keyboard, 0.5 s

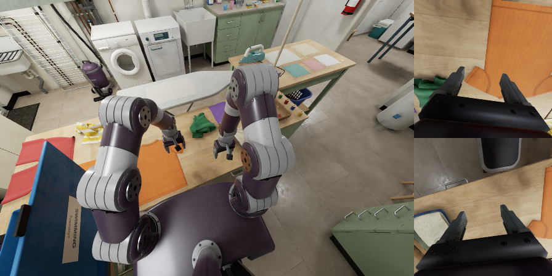R 87 683 351, 1 100 0, -95 0 -32, 76. L -177 690 389, 0 100 -1, -95 0 -32, 80. Base. Camera 1643, 0 83 55, 100 0 0

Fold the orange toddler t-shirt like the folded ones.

R> a83 f47 s44 q2 x8 L> a3 f43 w47 q2 x6
